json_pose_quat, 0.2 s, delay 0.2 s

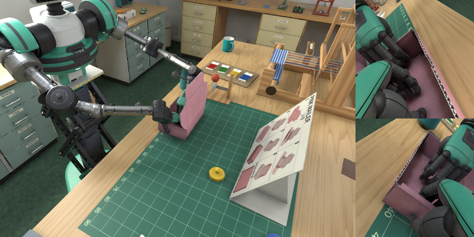R 543 41 908, -1 0 -100, -11 99 0, 5, tips 16 48 120, 21 68 124, 4 69 123, -12 68 121, -28 79 110. L 529 171 901, 2 -10 -99, -12 99 -10, 24, tips 15 -27 124, 21 -66 125, 4 -66 125, -12 -67 122, -28 -69 109. Base. Camera 963 -591 1615, -39 66 -64, 85 53 3
{"right": {"position": [0.543, 0.041, 0.908], "rotation": [0.003, 0.053, -0.999, -0.001], "gripper": 0.005, "thumb": [0.016, 0.048, 0.120], "index": [0.021, 0.068, 0.124], "middle": [0.004, 0.069, 0.123], "ring": [-0.012, 0.068, 0.121], "little": [-0.028, 0.079, 0.110]}, "left": {"position": [0.529, 0.171, 0.901], "rotation": [0.006, -0.062, 0.997, -0.051], "gripper": 0.024, "thumb": [0.015, -0.027, 0.124], "index": [0.021, -0.066, 0.125], "middle": [0.004, -0.066, 0.125], "ring": [-0.012, -0.067, 0.122], "little": [-0.028, -0.069, 0.109]}, "base": [0.000, 0.000, 0.000]}

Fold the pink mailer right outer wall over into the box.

{"right": {"position": [0.543, 0.042, 0.908], "gripper": 0.000, "thumb": [0.018, 0.064, 0.113], "index": [0.020, 0.057, 0.121], "middle": [0.004, 0.067, 0.123], "ring": [-0.012, 0.063, 0.120]}, "left": {"position": [0.528, 0.170, 0.906], "rotation": [0.006, -0.062, 0.997, -0.053], "gripper": 0.022, "thumb": [0.015, -0.029, 0.125]}}
